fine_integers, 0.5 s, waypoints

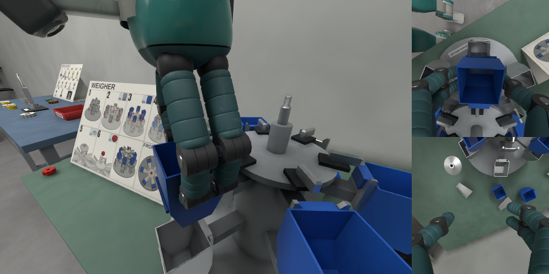R 298 -409 389, -1 0 -100, 97 26 -1, 76, tips 0 -47 145, 12 46 147, -12 46 146. L 317 -47 226, 1 -1 -100, 99 17 1, 50, tips 0 34 145, 12 -34 147, -12 -34 147. Base. Head -18 26. Camera 195 -28 314, 86 -28 -44, -31 -95 0
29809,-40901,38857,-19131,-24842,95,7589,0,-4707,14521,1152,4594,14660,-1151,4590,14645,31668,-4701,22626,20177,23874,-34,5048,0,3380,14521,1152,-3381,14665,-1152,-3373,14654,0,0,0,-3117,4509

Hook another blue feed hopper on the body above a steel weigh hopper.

29820,-40900,38844,-19130,-24838,96,7616,0,-4735,14521,1152,4551,14650,-1152,4621,14645,31575,-5539,20823,20057,23937,-154,3564,0,1562,14118,1152,-1885,14367,-1152,-1976,14418,3,6,-1,-3113,4509
